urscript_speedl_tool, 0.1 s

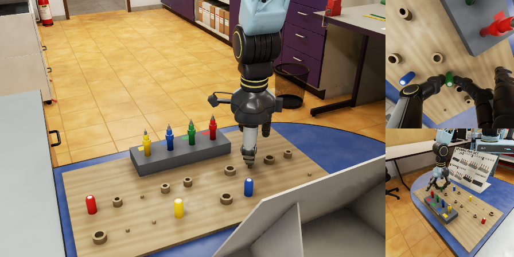R 125 510 781, 1 100 5, 23 -5 97, 13, tips 0 -20 175, 30 108 171, 0 16 177, -30 99 175. Camera 566, -2 49 87, 100 3 0

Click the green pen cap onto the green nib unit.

speedl(in_tool([0.003, 0.004, -0.090, 0.00, 0.00, 0.00]), a=5)
rq_move(255)
set_thumb([0.000, 0.000, 0.000])
set_index([0.000, -0.016, 0.009])
set_middle([0.000, 0.000, 0.000])
set_ring([0.000, 0.000, 0.000])
